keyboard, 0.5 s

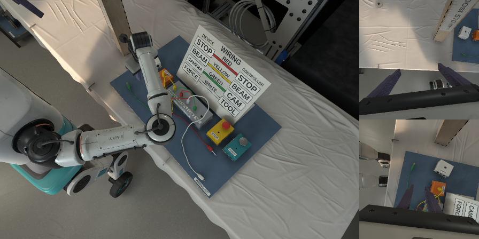R -168 774 516, -16 97 17, 71 -1 70, 38. L -634 612 739, 17 96 24, 83 0 -56, 128. Base. Camera 976, 0 93 36, 100 0 0

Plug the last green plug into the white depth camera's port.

R> a61 f48 w11 i15 e6 j13
